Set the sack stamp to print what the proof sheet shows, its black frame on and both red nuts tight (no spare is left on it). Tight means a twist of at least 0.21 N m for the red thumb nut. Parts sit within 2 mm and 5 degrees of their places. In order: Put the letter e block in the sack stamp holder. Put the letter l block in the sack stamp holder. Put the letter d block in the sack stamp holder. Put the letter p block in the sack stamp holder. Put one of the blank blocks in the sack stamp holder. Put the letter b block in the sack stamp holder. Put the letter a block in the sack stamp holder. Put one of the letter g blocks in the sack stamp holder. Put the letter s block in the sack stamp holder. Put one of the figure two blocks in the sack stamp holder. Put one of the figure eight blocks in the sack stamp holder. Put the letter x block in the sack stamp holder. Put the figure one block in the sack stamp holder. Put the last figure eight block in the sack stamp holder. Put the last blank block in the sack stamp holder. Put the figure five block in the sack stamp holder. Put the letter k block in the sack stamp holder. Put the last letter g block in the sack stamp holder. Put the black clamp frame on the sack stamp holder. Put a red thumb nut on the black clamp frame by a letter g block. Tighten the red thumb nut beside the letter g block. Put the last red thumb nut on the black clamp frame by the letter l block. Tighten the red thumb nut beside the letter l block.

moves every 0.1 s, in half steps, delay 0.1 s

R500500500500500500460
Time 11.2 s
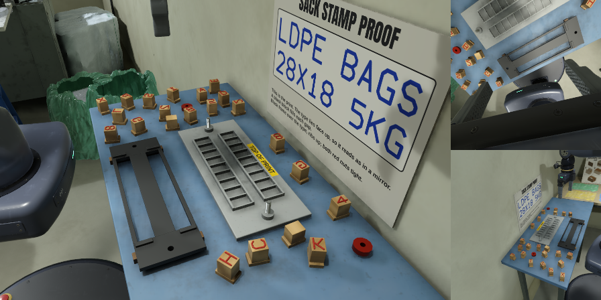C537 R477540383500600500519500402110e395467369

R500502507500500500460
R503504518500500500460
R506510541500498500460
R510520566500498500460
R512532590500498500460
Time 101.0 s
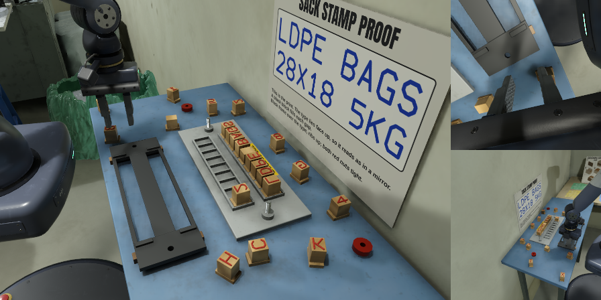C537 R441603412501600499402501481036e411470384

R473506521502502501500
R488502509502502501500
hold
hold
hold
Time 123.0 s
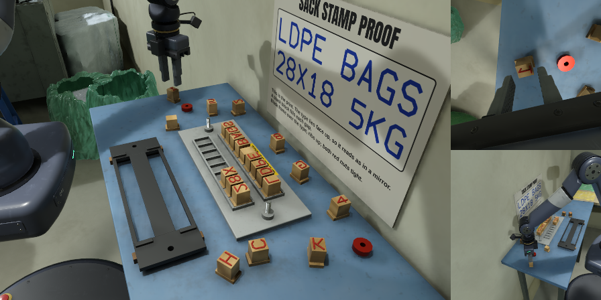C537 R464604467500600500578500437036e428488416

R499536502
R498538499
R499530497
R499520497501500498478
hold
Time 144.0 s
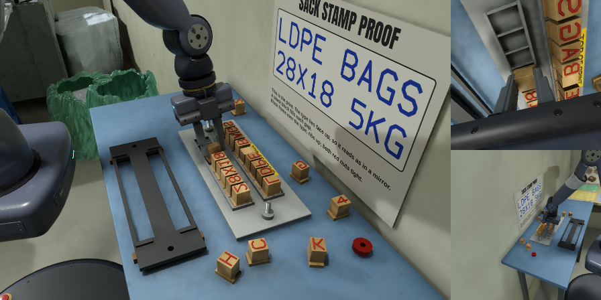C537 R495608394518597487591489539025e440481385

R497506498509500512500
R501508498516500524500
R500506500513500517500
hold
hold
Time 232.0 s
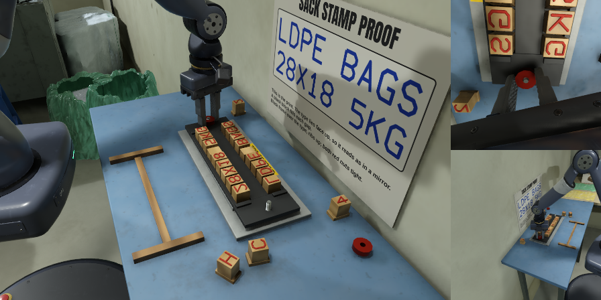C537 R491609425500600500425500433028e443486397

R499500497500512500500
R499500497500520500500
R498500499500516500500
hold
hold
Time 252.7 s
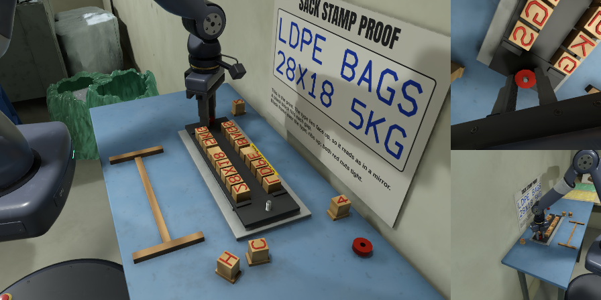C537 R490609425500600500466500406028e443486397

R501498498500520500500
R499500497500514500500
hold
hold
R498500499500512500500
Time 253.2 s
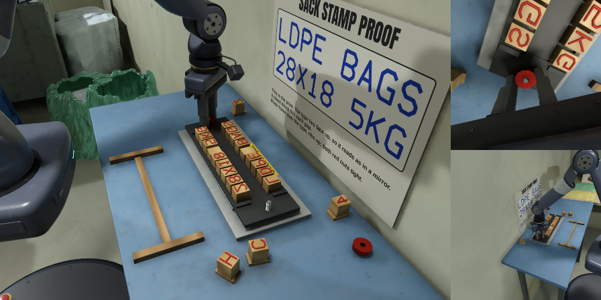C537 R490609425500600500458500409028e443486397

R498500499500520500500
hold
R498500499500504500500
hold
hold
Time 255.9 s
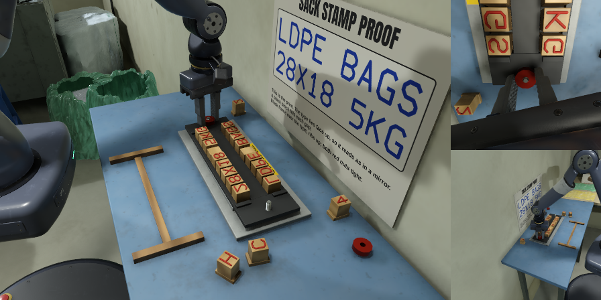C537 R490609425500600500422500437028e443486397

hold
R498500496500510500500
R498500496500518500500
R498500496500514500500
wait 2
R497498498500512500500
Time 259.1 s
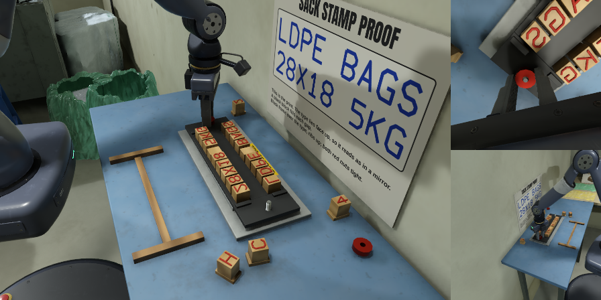C537 R490609425500600500489500401027e443486397

R498498499500526500500
R498498499500532500500
R498498499500532500500
R499498497500488500500
hold
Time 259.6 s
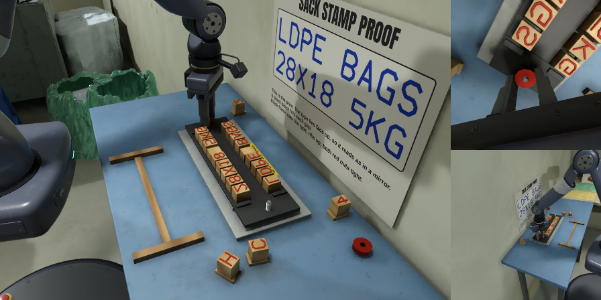C537 R490609425500600500469500405028e443486397

hold
hold
hold
R498500499500508500500
R498500499500518500500
R498500499500522500500
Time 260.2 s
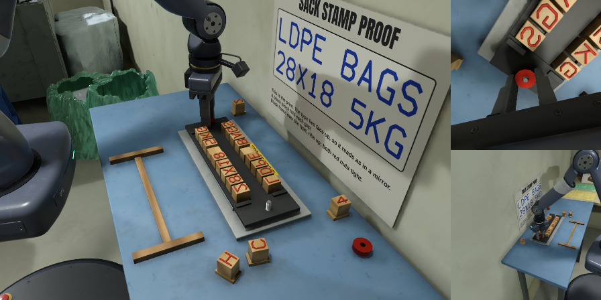C537 R490609425500600500478500402027e443486397

R499500497500522500500
hold
hold
R499500497500502500500
hold
R499500497500504500500
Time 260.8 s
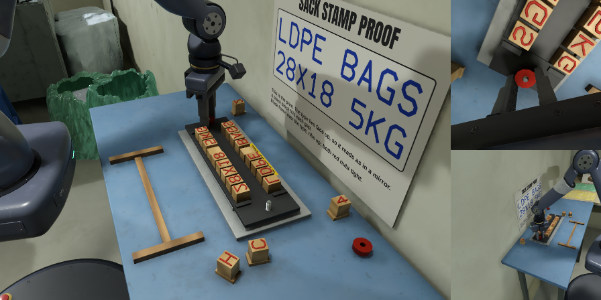C537 R490609425500600500465500406028e443486397

R499500497500512500500
R499500497500518500500
R499500497500514500500
hold
hold
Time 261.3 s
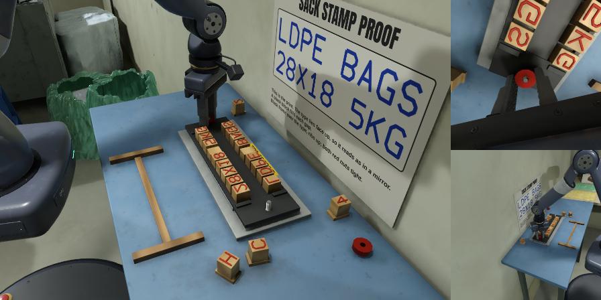C537 R490609425500600500457500410028e443486397

R499498497500510500500
R499498497500518500500
R499498497500514500500
hold
hold
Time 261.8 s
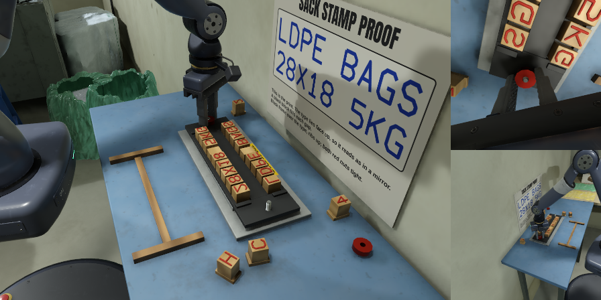C537 R490609425500600500449500414028e443486397

R499498497500510500500
R499498497500520500500
hold
hold
hold
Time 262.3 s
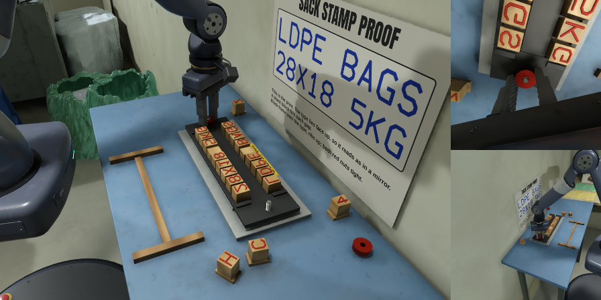C537 R490609425500600500442500419028e443486397

R497498498500514500500
R497498498500528500500
R499498497498532499500
R499498497498534499500
R498498499500496500500
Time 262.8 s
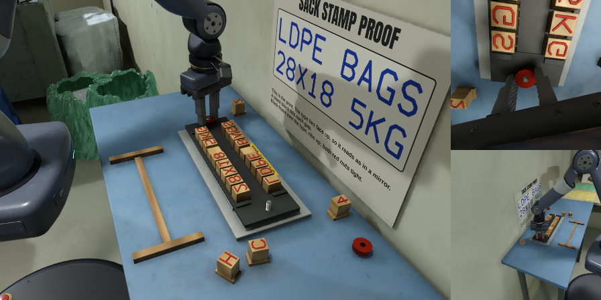C537 R490609425500600500428500430028e443486397

hold
hold
hold
hold
R499498497500508500500
R499498497500518500500
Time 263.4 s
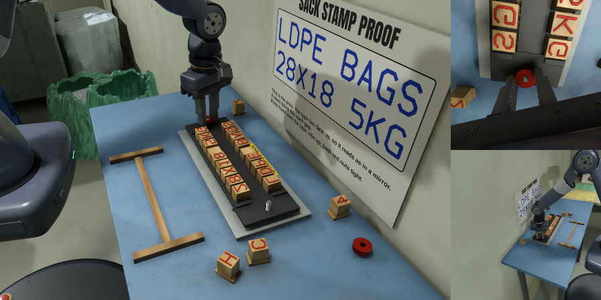C537 R490609425500600500431500427027e443486397

R499500497500524500500
R498500499500522500500
R498500499500514500500
hold
hold
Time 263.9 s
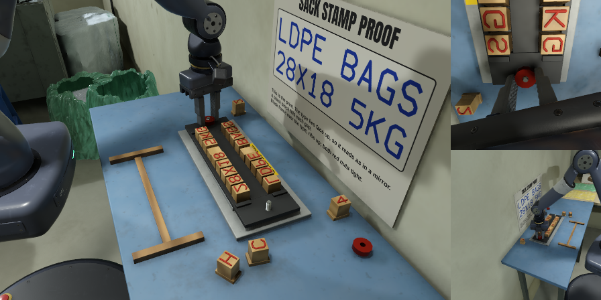C537 R490609425500600500421500438028e443486397

R499500497502510501500
R499500497502518501500
R499500497500514500500
hold
hold
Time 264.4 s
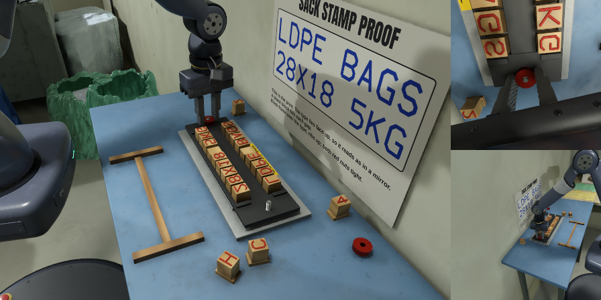C537 R490609425500600500416500445028e443486397

R498498499500512500500
R498498499500520500500
hold
R498498499500504500500
hold
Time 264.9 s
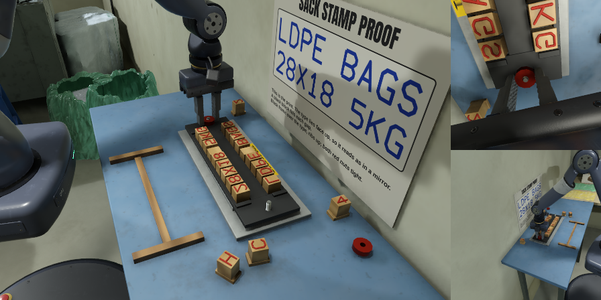C537 R490609425500600500412500453028e443486397

hold
R497498498500510500500
R498498496500518500500
R498498496500514500500
hold
hold
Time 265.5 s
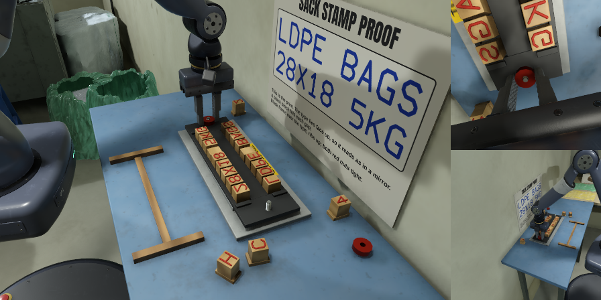C537 R490609425500600500408500461028e443486397

R497498498500500500515
R497498498500500500508
hold
hold
R499498497500494500500
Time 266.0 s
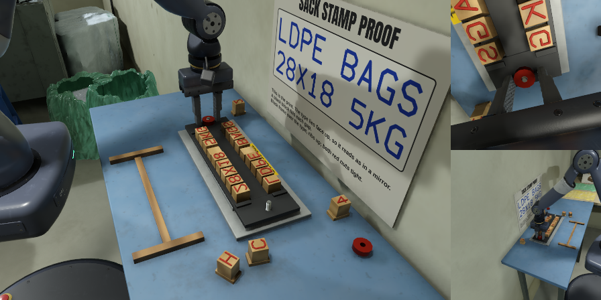C537 R490609425500600500408500461035e443486397

R499498497500462500500
R499498497500426500500
R501498498500410500500
R501498498500408500500
R500498500501406498500
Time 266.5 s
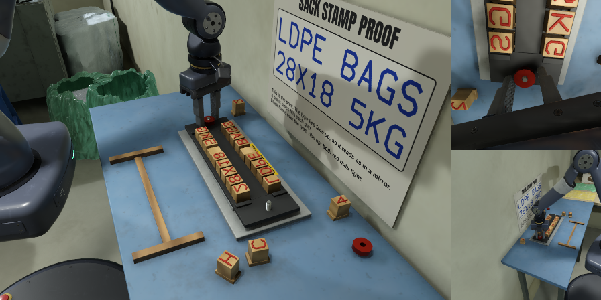C537 R490609425500600500434500425035e443486397

R498498499501414498480
R498500499500448500500
R499500497500480500500
hold
R500500500500502500500
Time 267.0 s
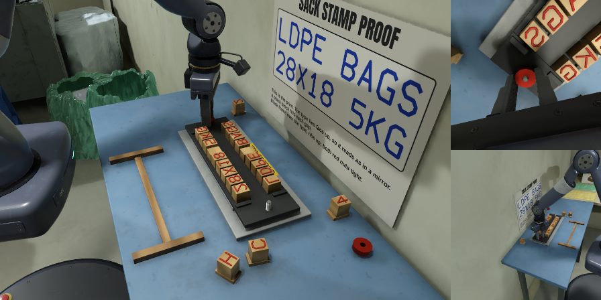C537 R490609425500600500488500401028e443485397

R500500500500514500500
R500500500500526500500
R498500499500532500500
R498500499500532500500
R498498499500488500500
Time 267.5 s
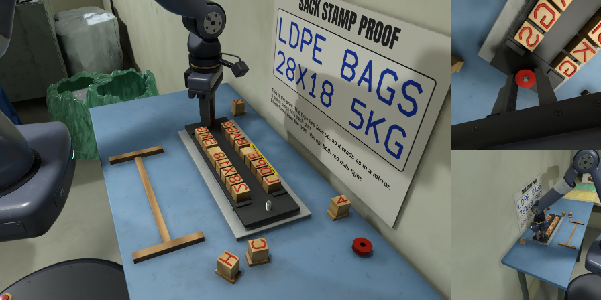C537 R490609425500600500473500404028e443486397

hold
hold
hold
hold
R501498498500508500500
R501498498500516500500
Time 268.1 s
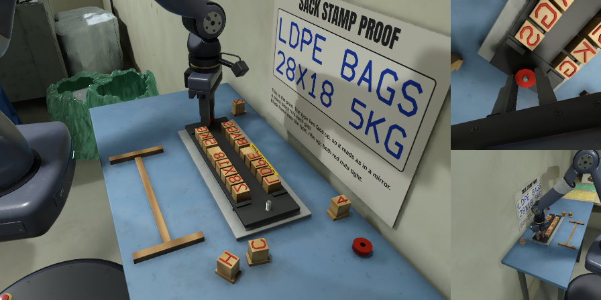C537 R490609425500600500478500403027e443486397

R500498500500522500500
R498498499500522500500
R498498499501514498500
hold
hold
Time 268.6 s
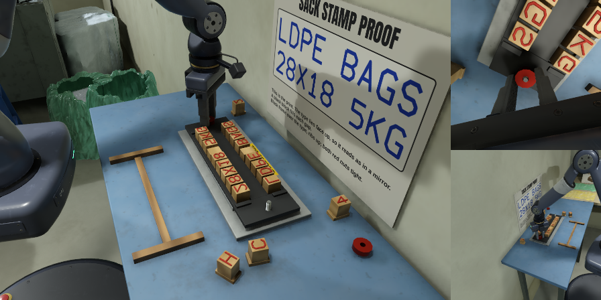C537 R490609425500600500464500407028e443486397

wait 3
R499500502
hold
hold
R499500502502512501500
R499500502502520501500
R500500500500514500500
hold
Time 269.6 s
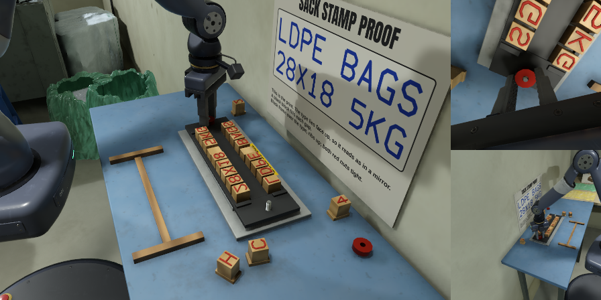C537 R490609425500600500457500410028e443486397

hold
R500500500500512500500
R498500499500520500500
hold
hold
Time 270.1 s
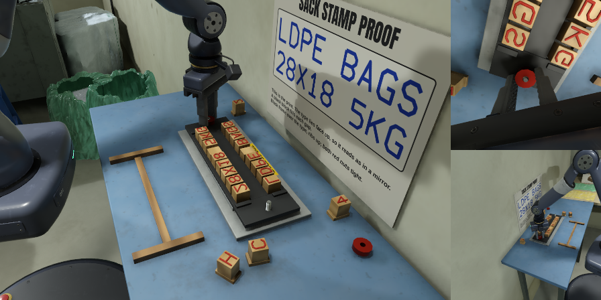C537 R490609425500600499449499414028e443486397

hold
R498498499502512501500
R498498499502520501500
R499498497500514500500
hold
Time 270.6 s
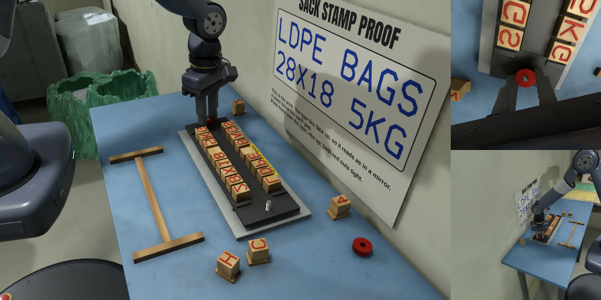C537 R490609425499600500441500419028e443486397

hold
R499498497500514500500
R499498497500526500500
R498498499500532500500
R498498499500532500500
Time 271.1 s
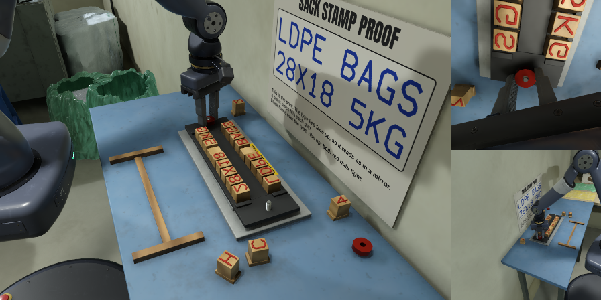C537 R490609425500600500431500427028e443486397

R498500499500526500500
R498500499500518500500
R498498499500512500500
R499498497500512500500
R499498497500512500500
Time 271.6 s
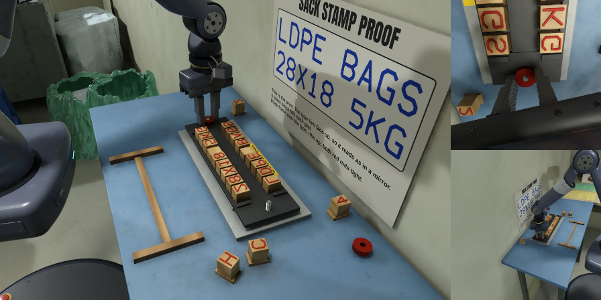C537 R490609425500600500419500441028e443486397

R499498497500512500500
R498498499500512500500
R498498499500512500500
R499498497500512500500
R499498497500510500500
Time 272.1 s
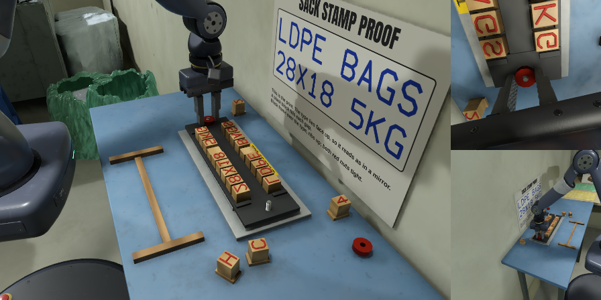C537 R490609425500600500413500450028e443486397

R499498497500510500500
R499498497500510500500
R499498497500508500500
hold
hold
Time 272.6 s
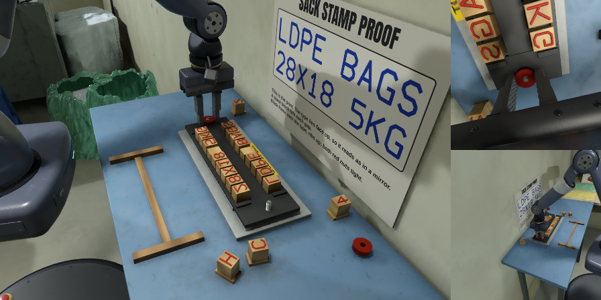C537 R490609425500600500410500457028e443486397

R498498499500500500515
R498498499500500500508
hold
hold
R499500497500502500500
R499504497500512500500
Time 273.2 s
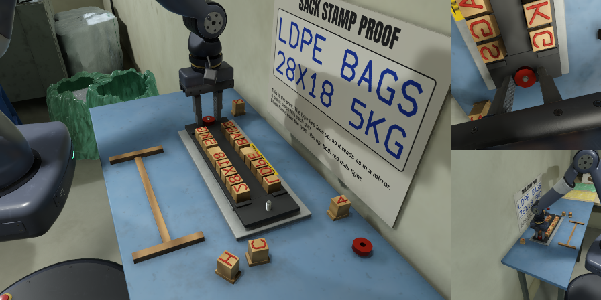C537 R490608425500600500410500457036e443486397

R499508497501522498500
R499506497501518498500
R499502497
hold
R498500499500500500480
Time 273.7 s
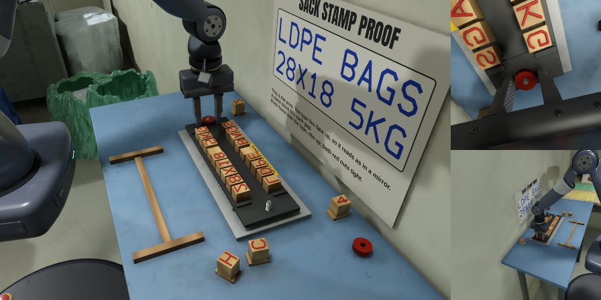C537 R490610425500600500405500468036e443486397

hold
R499498497
hold
R498498496500502500500
R497498498500514500500
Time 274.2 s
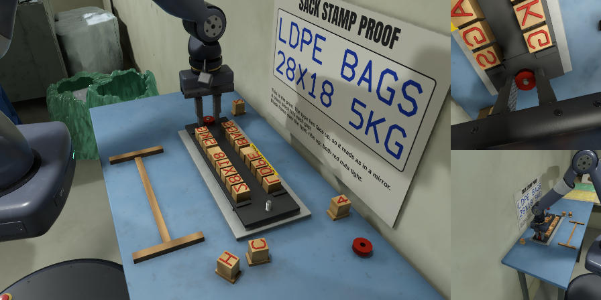C537 R491610425500600500405500468027e443486397

R497498498502524501500
R498498496502520501500
R498498496
hold
hold
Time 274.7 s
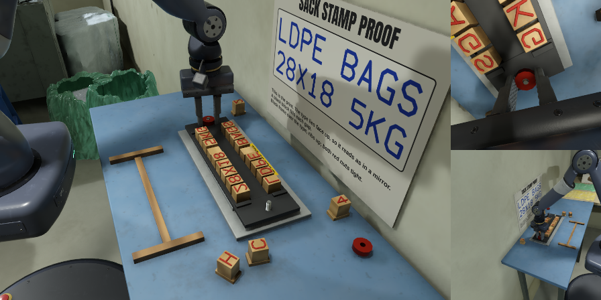C537 R491610425500600501402500479028e443486397

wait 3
R498498496499550502500
R498498496499600502500
R497498498499620502500
R498498499500612500500
R498498499500570500500
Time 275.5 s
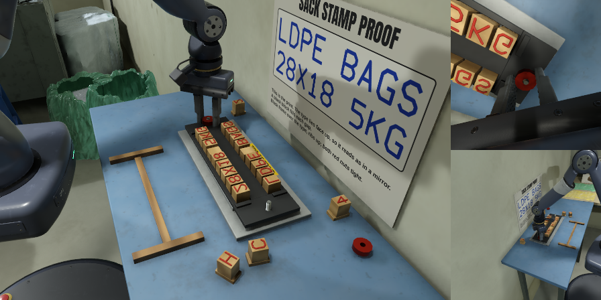C537 R491610425500600501411500546029e444486397

R498498499500524500500
hold
hold
R498500499500500500515
R498500499500500500505
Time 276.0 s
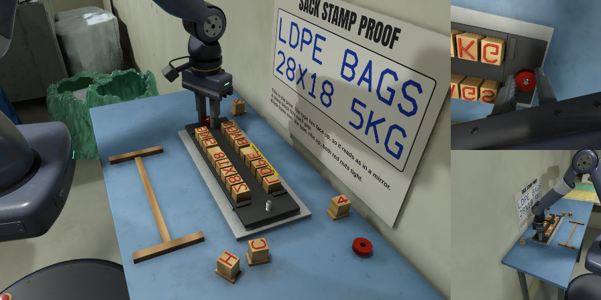C537 R491610424500600500423500563027e443486397

hold
hold
R499498497500494500500
R499494497500462500500
R498492499500428500500
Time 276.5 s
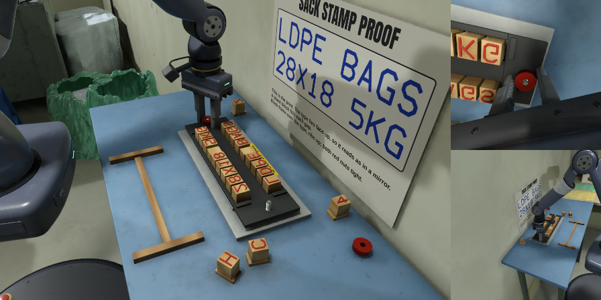C537 R490610424500600500420500560032e444486397

R498494499500412500500
R499496497500412500500
R501498498501410498500
R500498500501418498500
R498498499500448500500
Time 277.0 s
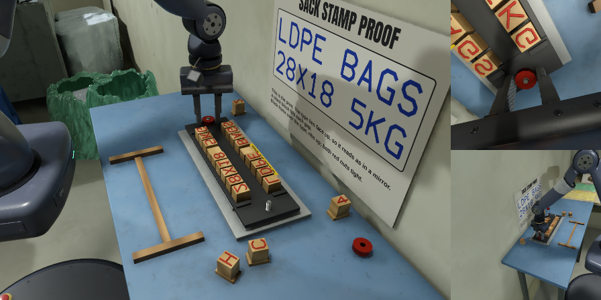C537 R490609425500600500401501483032e443486397

R498498499500480500500
hold
hold
R498498499500500500467
hold
hold
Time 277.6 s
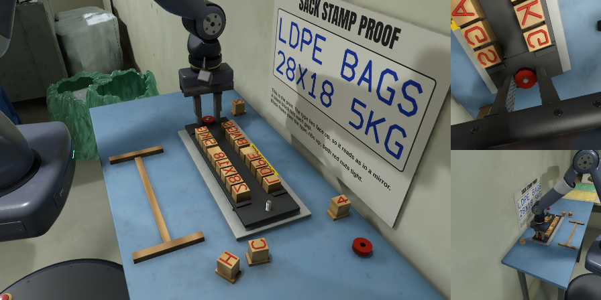C537 R490609425500600500405501468028e443486397

hold
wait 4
R499500497502508501500
R499500497502520501500
R499500497500530500500
R498498499500528500500
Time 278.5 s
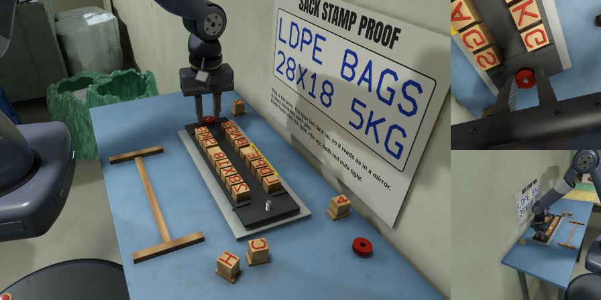C537 R490609425500600501403500476028e443486397

R498498499500488500500
hold
hold
hold
hold
R498498499500500500515
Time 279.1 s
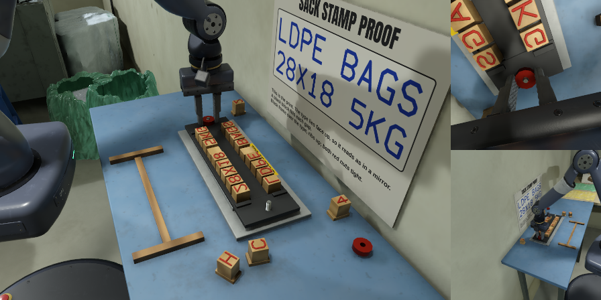C537 R490609425500600501403500474027e443486397

hold
hold
hold
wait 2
R499500497500498500500
R499500497500496500500
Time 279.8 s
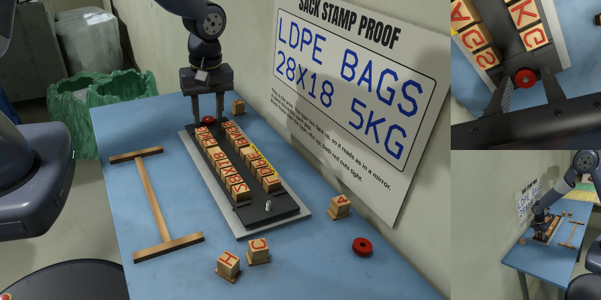C537 R490609425500600501403500474042e443486397

hold
R500498500
hold
hold
hold
R498498499500500500460
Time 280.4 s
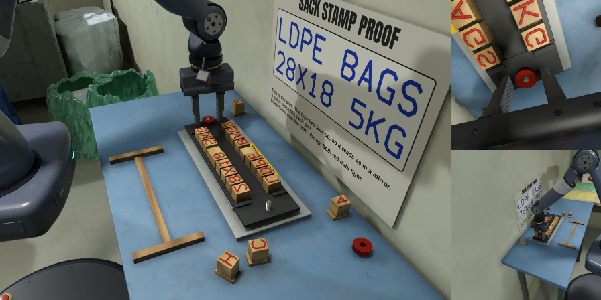C537 R491609425500600500404500472042e443486397

R498498499500500500460
R499498497501500498461
R499500497
R499500497500500500500
hold
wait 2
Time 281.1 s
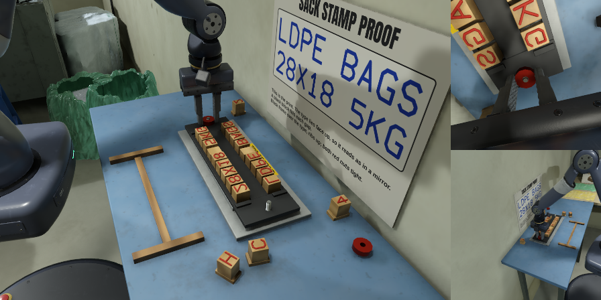C537 R490609425500600501404500472027e443486397

R498498499
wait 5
R498498499500504500500
R498498499500512500500
R499498497500520500500
R499498497500520500500
R499498497500514500500
R498498499500508500500
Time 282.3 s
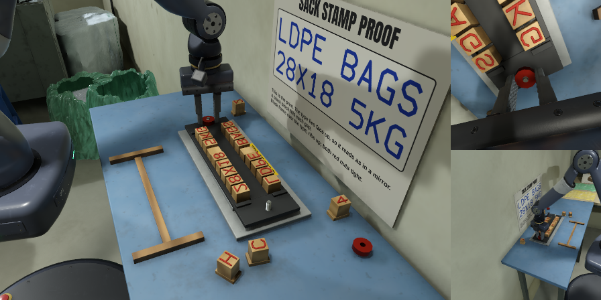C537 R490609425500600500402500482028e443486397

R498498499502508501500
R498498499502510501500
R498498499500512500500
R499498497500518500500
R499500497500520500500
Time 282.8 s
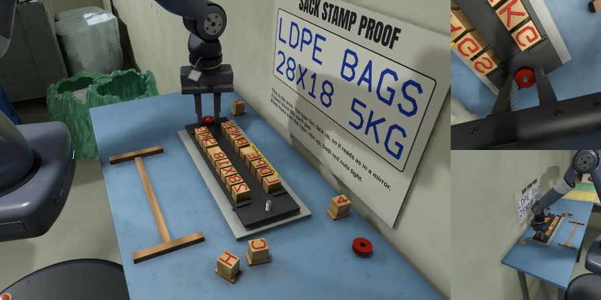C537 R490609425500600501400500490028e443486397

R499500497500520500500
R498500499500520500500
R498498499500522500500
R498498499500520500500
R499498497500520500500
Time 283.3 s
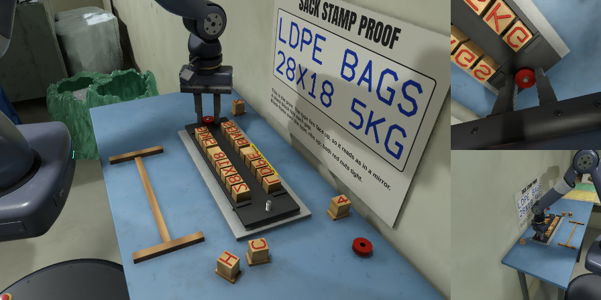C537 R491609425500600501400500509028e443486397

R499498497500518500500
R498498499500512500500
hold
hold
R498498499500502500515
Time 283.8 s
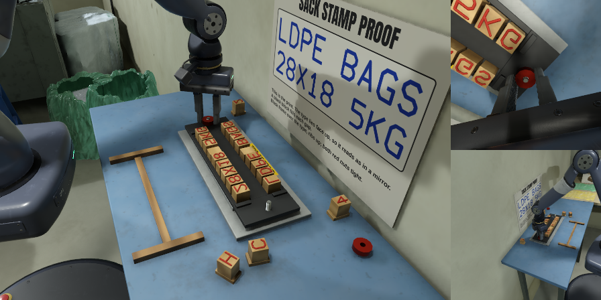C537 R491609425500600500402500521027e443486397

hold
hold
hold
hold
hold
R499488497
